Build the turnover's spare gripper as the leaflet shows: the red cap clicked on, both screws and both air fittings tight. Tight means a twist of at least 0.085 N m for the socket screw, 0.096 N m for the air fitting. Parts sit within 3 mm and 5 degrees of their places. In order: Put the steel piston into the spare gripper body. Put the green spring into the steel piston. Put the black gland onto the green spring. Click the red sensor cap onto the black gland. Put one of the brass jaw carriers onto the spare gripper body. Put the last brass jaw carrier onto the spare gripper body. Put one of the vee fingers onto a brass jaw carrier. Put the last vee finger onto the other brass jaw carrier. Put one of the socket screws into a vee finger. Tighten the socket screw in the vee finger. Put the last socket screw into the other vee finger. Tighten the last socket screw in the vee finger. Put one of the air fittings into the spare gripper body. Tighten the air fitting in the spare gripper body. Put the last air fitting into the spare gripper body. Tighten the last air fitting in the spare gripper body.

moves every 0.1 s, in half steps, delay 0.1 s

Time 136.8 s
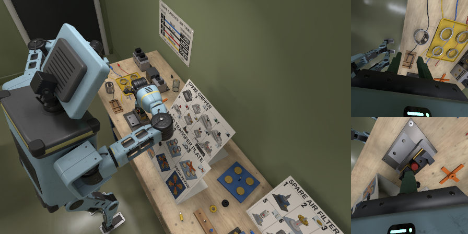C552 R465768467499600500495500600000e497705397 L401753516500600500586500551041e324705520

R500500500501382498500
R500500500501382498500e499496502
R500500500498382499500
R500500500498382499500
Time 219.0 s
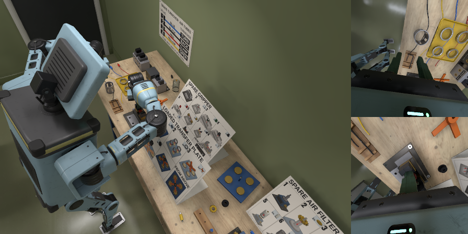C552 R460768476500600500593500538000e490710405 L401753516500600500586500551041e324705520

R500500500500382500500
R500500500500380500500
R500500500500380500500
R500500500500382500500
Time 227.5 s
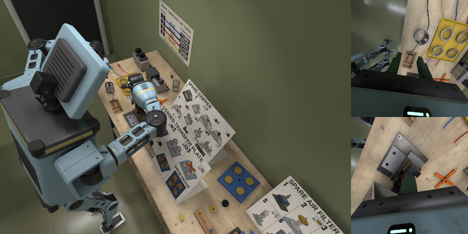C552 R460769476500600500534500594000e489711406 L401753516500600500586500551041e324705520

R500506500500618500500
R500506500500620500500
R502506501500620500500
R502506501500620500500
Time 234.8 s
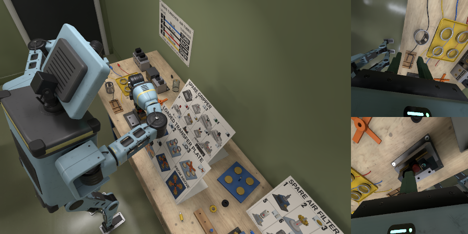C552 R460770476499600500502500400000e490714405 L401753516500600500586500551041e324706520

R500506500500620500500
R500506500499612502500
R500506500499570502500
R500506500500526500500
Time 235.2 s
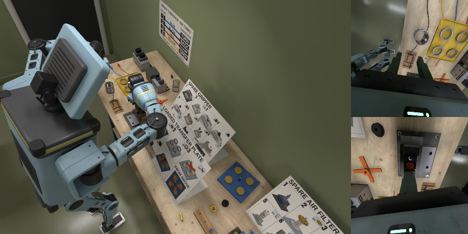C552 R460770476500600500426500432000e490715405 L401753516500600500586500551041e324706520

hold
hold
R500502500
R500498500499494502500
R500496500500454500500
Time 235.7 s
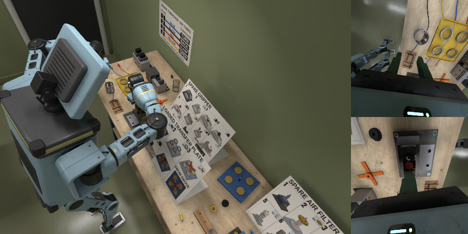C552 R460770476500600500425500434000e490715405 L401753516500600500586500551041e324706520

R500494500500412500500
R500498500500394500500
R500500500501392498500
R500500500501390498500
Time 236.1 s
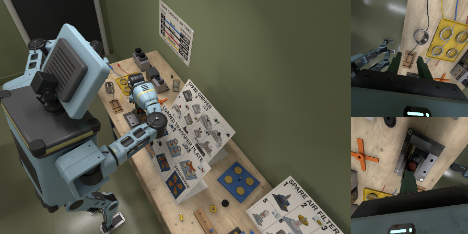C552 R460769476499600500480500402000e490714405 L401752516500600500586500551041e324706520

R500500500500390500500
R500502500500388500500
R500502500500388500500
R500500500500390500500
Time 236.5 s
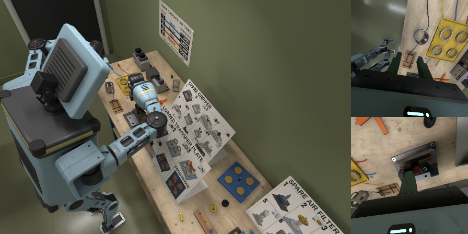C552 R460769476500600500550500414000e490713405 L401753516500600500586500551041e324706520

R500500500501390498500
R500500500501390498500
R500500500500388500500
R500500500500388500500
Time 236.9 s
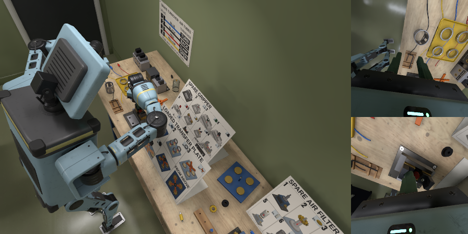C552 R460769476500600500599500489000e490713406 L401753516500600500586500551041e324706520

R500500500500390500500
R500500500500392500500
R500500500500390500500
R500500500500390500500
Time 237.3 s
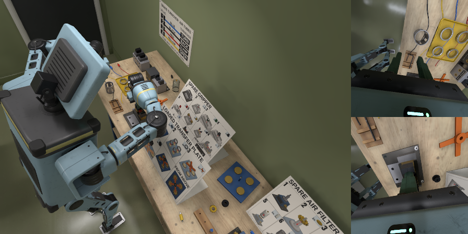C552 R460769476500600500575500566000e490712406 L401753516500600500586500551041e324706520

R502500501500390500500
R500502500500390500500
R500502500500390500500
R500500500500392500500
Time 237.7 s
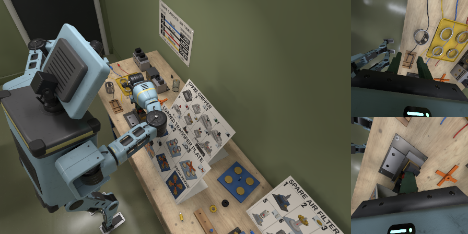C552 R460769476500600499500501600000e490712406 L401753516500600500586500551041e324706520

R500500500500392500500
R500500500500388500500
R500500500500390500500
R500500500500390500500
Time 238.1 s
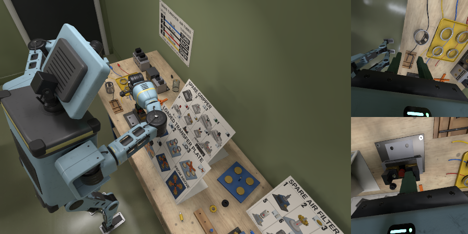C552 R460769476500600499427500568000e490711406 L401753516500600500586500551041e324706520

R500502500500396500500
R500506500500436500500
R500510500500486500500
R500508500500544500500
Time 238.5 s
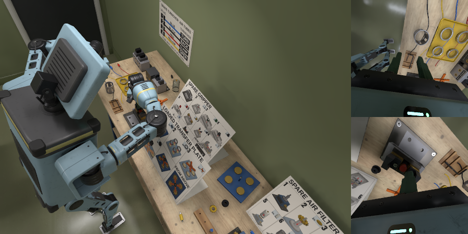C552 R460770476500600499401500516000e490711406 L401753516500600500586500551041e324706520

R500506500500590500500
R500506500500610500500
R500506500500614500500
R500506500500616500500
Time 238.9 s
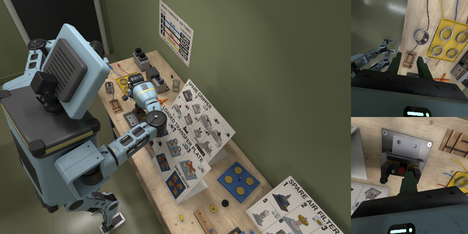C552 R460770476500600500431500572000e490712406 L401753516500600500586500551041e324706520

R499506502502614501500
R499506502502614501500
R499506502499614502500
R499506502499614502500
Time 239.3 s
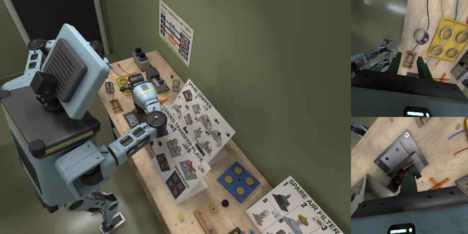C552 R460770476500600500498500600000e490712405 L401753516500600500586500551041e324706520

R500506500500604500500
R500506500500566500500
R500506500500524500500
hold
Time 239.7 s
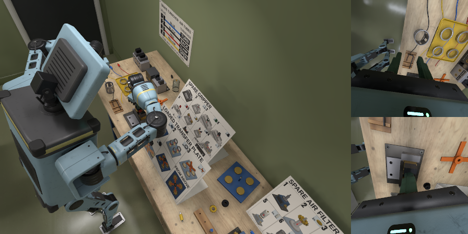C552 R460770476500600500565500576000e489713406 L401753516500600500586500551041e324706520

hold
R500500500
R501496498
R504494495
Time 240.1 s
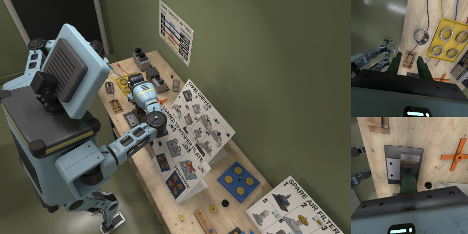C552 R460770476500600499565500576000e489713406 L401753516500600500586500551041e324706520

R508494493
R506498495
hold
R500500500
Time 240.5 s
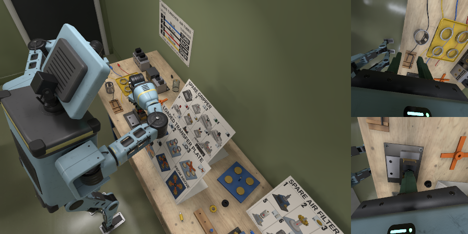C552 R461769475500600500565500576000e491713405 L401753516500600500586500551041e324706520

hold
R500500500500500500514
hold
hold
R500500500
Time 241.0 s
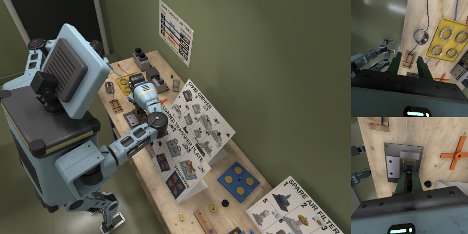C552 R461769475500600500565500576014e491713405 L401753516500600500586500551041e324706520

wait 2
R500502500
R500504500
R498508499
R497510500
hold
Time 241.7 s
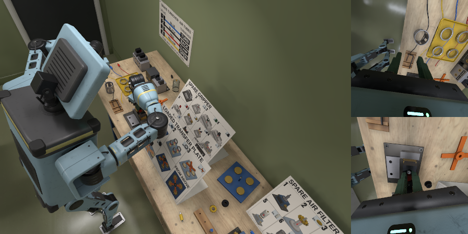C552 R461770475500600500565500576014e491713405 L401753516500600500586500551041e324706520

R500502500
hold
hold
R500500500500500500486
hold
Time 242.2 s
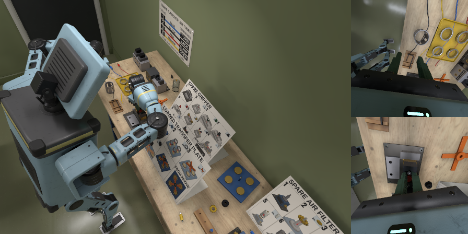C552 R461771475500600500565500576014e491714405 L401753516500600500586500551041e324706520

hold
hold
R500500500500504500500
R500500500500528500500
R498500499500554500500
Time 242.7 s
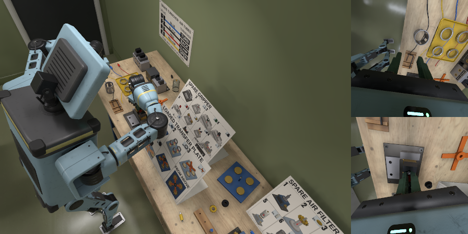C552 R461771475500600500568500574009e491714405 L401753516500600500586500551041e324706520

R497500498502566501500e501496498
R498500499502566501500
R498500499500564500500
R496500499500558500500
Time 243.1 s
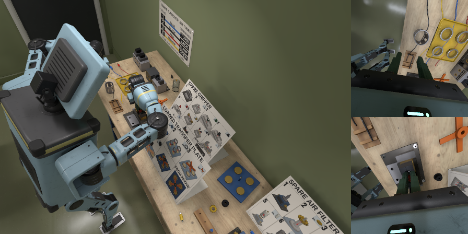C552 R461771475500600500592500539008e491713404 L401752516500600500586500551041e324705520

R497500500500540500500
R500500500500518500500
hold
hold
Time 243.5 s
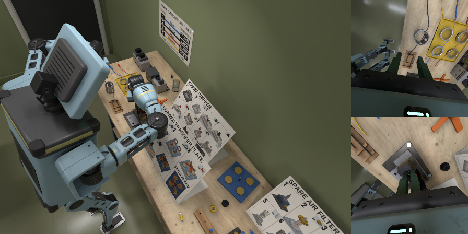C552 R460771475500600500599500510008e491713404 L401753516500600500586500551041e324705520

R502500497500498500500
R504500495
R504500495500498500500
hold
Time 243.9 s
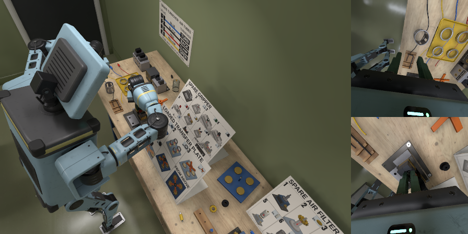C552 R460771474500600501599500511008e491713404 L401753516500600500586500551041e324705520

hold
R501502498498500499510
R501502498498500499505
hold
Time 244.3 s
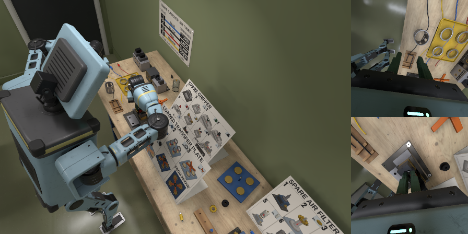C552 R461771474500600500599500511014e491714404 L401753516500600500586500551041e324705520

hold
R500498500500492500500
R502498501500458500500
R503500502500420500500
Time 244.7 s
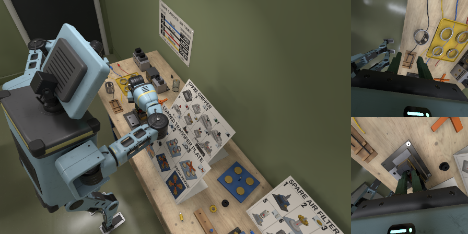C552 R461771474500600500598500518013e491713404 L401753516500600500586500551041e324705520

R502502504500404500500
R502500504500410500500
R502500504500442500500
hold
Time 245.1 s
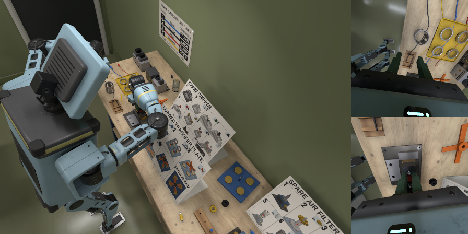C552 R461771475500600500571500570013e491713404 L401753516500600500586500551041e324705520

hold
hold
R500500500500500500487
hold
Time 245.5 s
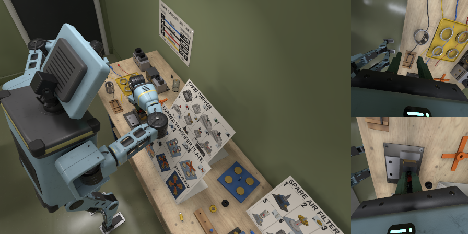C552 R461771475499600500565500576009e491713404 L401753516500600500586500551041e324705520

hold
hold
R500500500500514500500
R498500499500536500500
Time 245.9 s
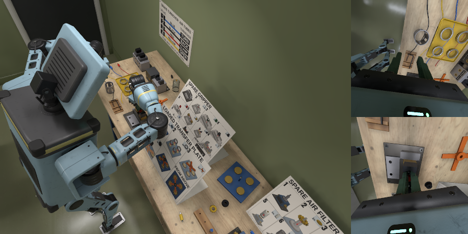C552 R461771475499600500567500574009e491713404 L401753516500600500586500551041e324705520

R500500497500540500500
R501500498500526500500
R500500500
hold
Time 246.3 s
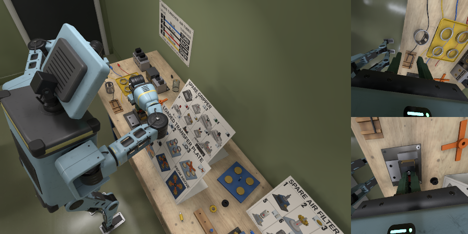C552 R461771475500600500581500559009e491713404 L401753516500600500586500551041e324705520

hold
R500500500500518500500
R498500499500534500500
R498500499500528500500
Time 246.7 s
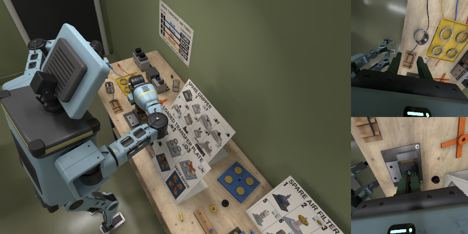C552 R461771475500600500586500552009e491713404 L401753516500600500586500551041e324705520

R500500500500514500500
hold
hold
R500500500500516500500
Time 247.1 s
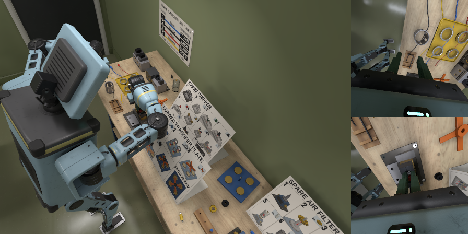C552 R461771474500600500590500543008e491713404 L401753516500600500586500551041e324705520

R498500499500530500500
R500500500500526500500
R500500500500514500500
hold
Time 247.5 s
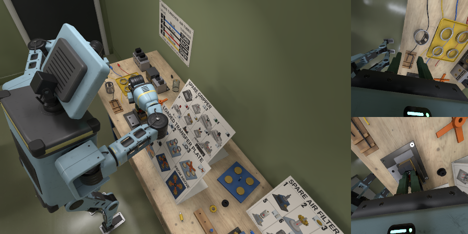C552 R461771474500600500596500527008e491713404 L401753516500600500586500551041e324705520

hold
R497500500500516500500
R497500500500530500500
R497500500500524500500
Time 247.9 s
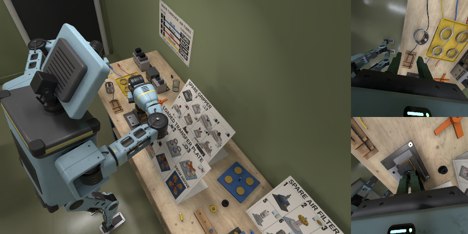C552 R460771474500600500598500518008e491714404 L401753516500600500586500551041e324705520

R500500500500512500500
R500500500
R500500500500502500500
hold
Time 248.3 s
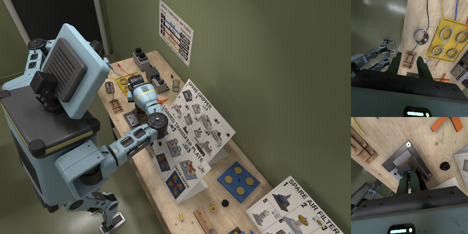C552 R460771474500600500600500510008e491714404 L401753516500600500586500551041e324705520

hold
R500500500500500500510
R500500500500500500505
hold
hold
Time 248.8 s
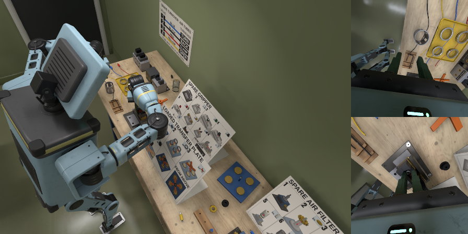C552 R460771474500600500600500510013e491714404 L401753516500600500586500551041e324705520

hold
hold
R500500500500500500487
hold
hold
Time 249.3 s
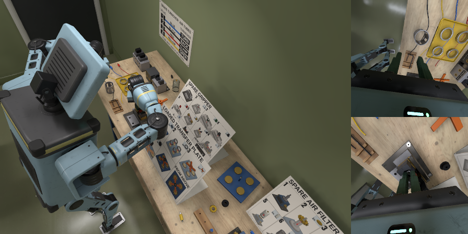C552 R460771474500600500600500510008e491714404 L401753516500600500586500551041e324705520

hold
R501500498
R504500495
R504500495
R502500497
hold
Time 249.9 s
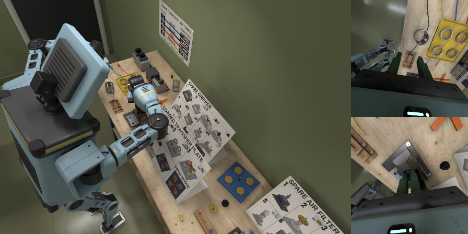C552 R460771474500600500600500510008e491714404 L401753517500600500586500551041e324705520

hold
R501500498500500500510
R501500498500500500505
hold
hold
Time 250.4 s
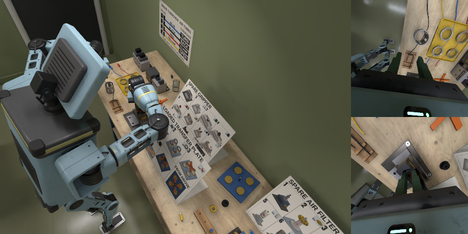C552 R461771474500600500600500510013e492714403 L401753516500600500586500551041e324705520

hold
hold
hold
R501476498
R502448497
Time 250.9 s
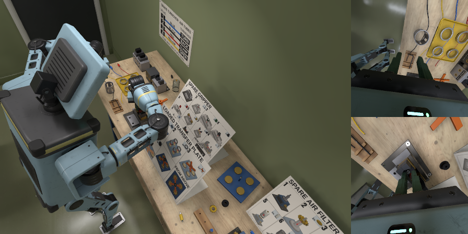C552 R461770474500600500600500510013e492713403 L401753516500600500586500551041e324706520

R502422497
R503408492
R506396482
R513396467498498499500
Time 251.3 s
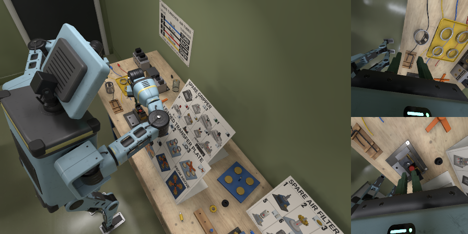C552 R461752472500600501600500510013e493703402 L401753516500600500586500551041e324705520

R526428434498496499500
R539462404499494502500
R545488389499492502500
R545498386500492500500
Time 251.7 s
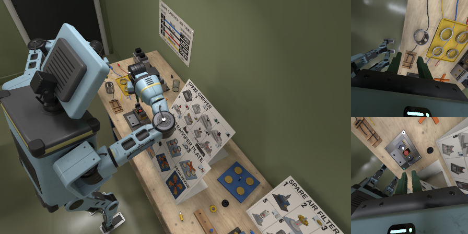C552 R468739456500600501599500513013e503698386 L401753516500600500586500551041e324706520

R545502383497492500500
R543502385497492500500
R543502385499492502500e530506379
R545502383499492502500e521504375
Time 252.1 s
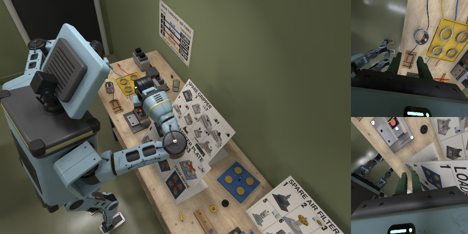C552 R476738434500600501598500519013e511700368 L401753516500600500586500551041e324706520

R546502384498492499500
R545502386497492500500
R545502386499492502500
R544504385499492502500
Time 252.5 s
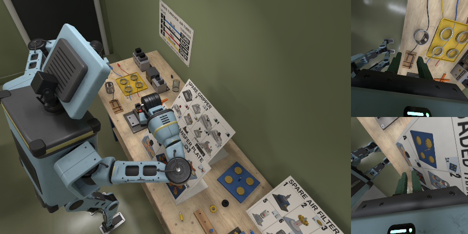C552 R487738406500600500597500525013e513703332 L401753516500600500586500551041e324706520

R547502387498492499500
R555500389498492499500
R563500395498492499500
R570500400500492500500
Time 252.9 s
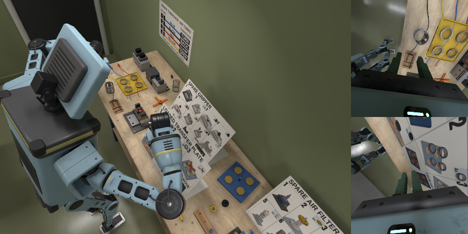C552 R498739382500600500595500531013e503705305 L401753516500600500586500551041e324706520

R576502402499492502500
R576500405498492499500
R576500407498492499500
R578500406498492499500
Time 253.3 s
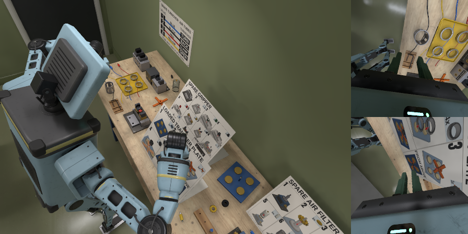C552 R512739363500600500593500536013e493706292 L401753516500600500586500551041e324706520

R579500404498490499500
R579500404498490499500e474506472
R579500407500492500500
R579500407501492498500
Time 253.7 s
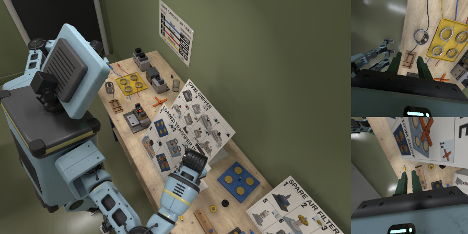C552 R531739339499600500590501543013e484706283 L401752516500600500586500551041e324705520

R579502404498492499500
R578504406498492499500
R574520413498492499500
R569542424500494497500
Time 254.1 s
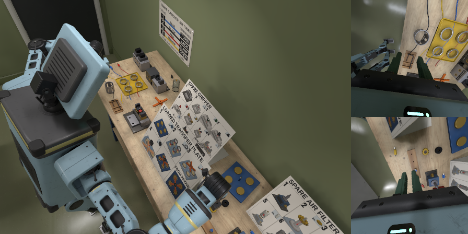C552 R546739321499600501588501548013e484706282 L401753516500600500586500551041e324705520

R546576450498496499500
R521604479
R508606496
R502588501500500497500
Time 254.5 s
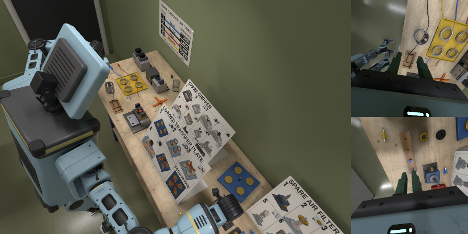C552 R555754309499600500586501551013e484706283 L401753516500600500586500551041e324705520

R500566503
R500546503
R500524503
hold
